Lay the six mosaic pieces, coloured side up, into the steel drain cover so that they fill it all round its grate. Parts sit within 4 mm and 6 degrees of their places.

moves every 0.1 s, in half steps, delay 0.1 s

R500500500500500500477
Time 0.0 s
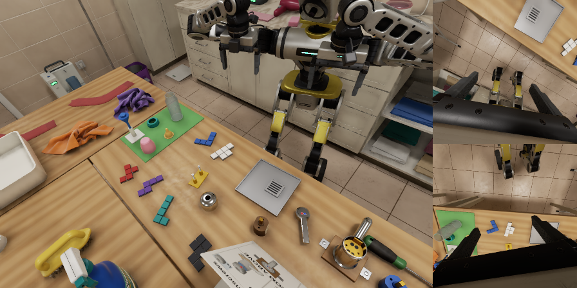C547 R506610439500600500589500455104e469588491 L570609395500600500411500545110e634587390

R491506495
R477514488500498500475e497498513
R457536476500494500500e496496524
R436562467500492500477e492502528
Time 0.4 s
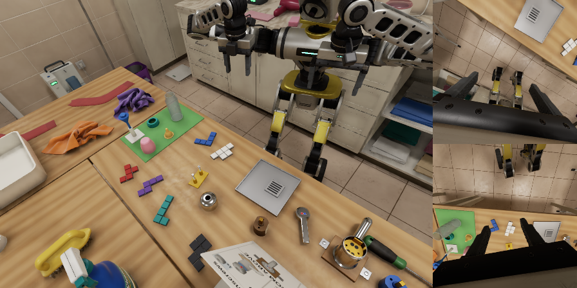C547 R500616435500600501590500457049e469588493 L570609395500600500411500545110e634587390

R423584460500492500500e487520519
R422594459498492501500
R426602460498492501500
R430608462500494500500
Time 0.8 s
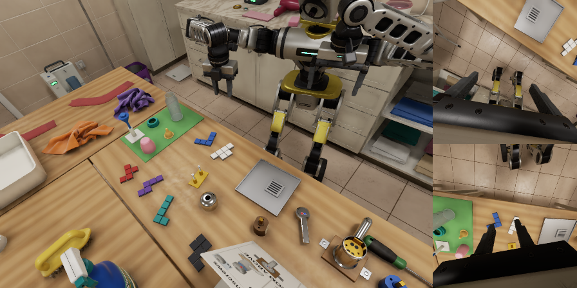C547 R483636427500600501593500463041e466595495 L570609395500600500411500545110e634587390

R436610467500494500500
R442612470498494501500e491542492
R454602476497494500500e493534495
R470590483
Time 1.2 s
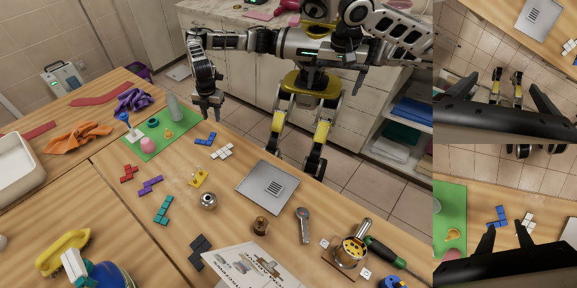C547 R473657422500600501594500466041e464604493 L570609395500600500411500545110e634587390

R484566490498498501500
R495544497
R499522498
hold
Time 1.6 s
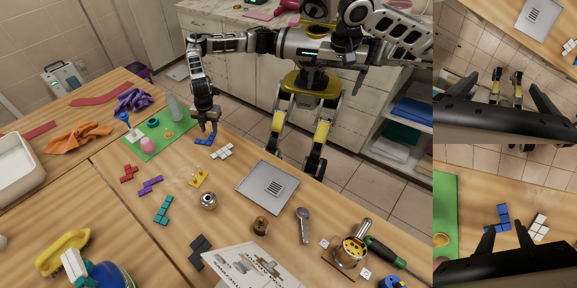C547 R470667421500600500594500467041e463608492 L570609395500600500411500545110e634587390

hold
R500502500
R500518500
R498536501
R498540501
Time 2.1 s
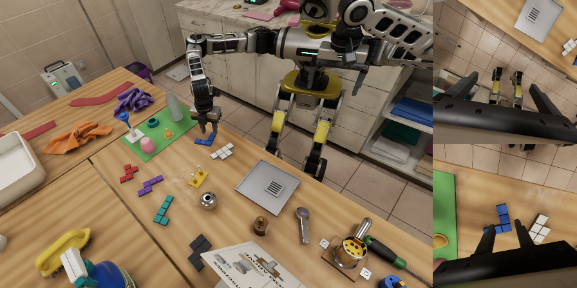C547 R470671421500600500594500467041e463609492 L570609395500600500411500545110e634587390

R500536500
R499524498
R500514500500500500475
R500506500
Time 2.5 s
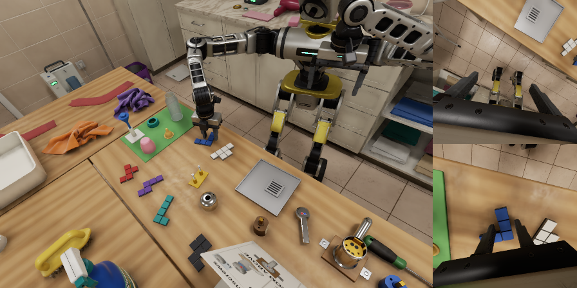C547 R470676421500600500594500467041e463612492 L570609395500600500411500545110e634587390

hold
hold
R500500500
R502488499500504500500
R506474495500512500490
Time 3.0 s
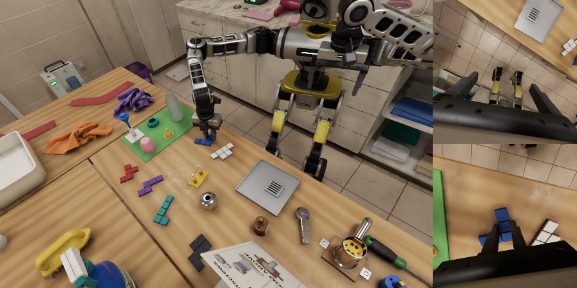C547 R470676421500600500594500466024e463611492 L570609395500600500411500545110e634587390

R519468482500538500500
R531472472500566500500e511480470
R537480464500582500500e515478462
R539484462500586500500
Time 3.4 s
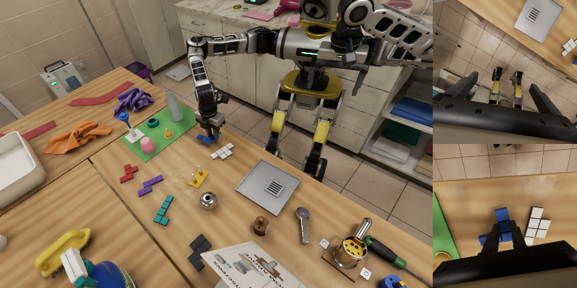C547 R477670414500600500566500425024e465608486 L570609395500600500411500545110e634587390

R540488464499588498500
R542490463499590498500
R541492461500590500500
R541494461500590500500
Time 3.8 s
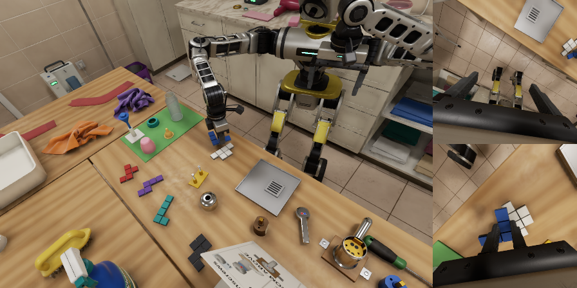C547 R485668406500600500507500400024e469606477 L570609395500600500411500545110e634587390

R540494464500590500500e525484461
R540496464499588498500
R540496464500588500500
R540498464500590500500
